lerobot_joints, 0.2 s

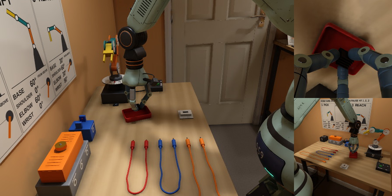R joints 28 33 102 8 37 -50, 431 -234 48, 2 0 -100, 96 29 2, 17, tips 0 -15 146, 15 9 146, -16 9 146. Torso joints 265. Base. Camera 371 509 433, 3 -90 -43, -100 0 -6
{"j1.pos": 27.6, "j2.pos": 32.7, "j3.pos": 102.2, "j4.pos": 7.6, "j5.pos": 36.8, "j6.pos": -50.0, "grip.pos": 12, "thumb_x.pos": 0.0, "thumb_y.pos": -14.5, "thumb_z.pos": 146.2, "index_x.pos": 14.9, "index_y.pos": 9.0, "index_z.pos": 145.9, "middle_x.pos": -15.6, "middle_y.pos": 8.7, "middle_z.pos": 146.0, "t1.pos": 264.8, "forward.pos": 0.0, "left.pos": 0.0, "turn_left.pos": 0.0}

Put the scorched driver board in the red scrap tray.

{"j1.pos": 27.8, "j2.pos": 34.4, "j3.pos": 101.4, "j4.pos": 7.8, "j5.pos": 35.8, "j6.pos": -50.3, "grip.pos": 1, "thumb_x.pos": 0.0, "thumb_y.pos": -11.7, "thumb_z.pos": 144.4, "index_x.pos": 10.1, "index_y.pos": 7.2, "index_z.pos": 143.7, "middle_x.pos": -11.2, "middle_y.pos": 6.6, "middle_z.pos": 144.1, "t1.pos": 264.8, "forward.pos": 0.0, "left.pos": -0.2, "turn_left.pos": 0.0}
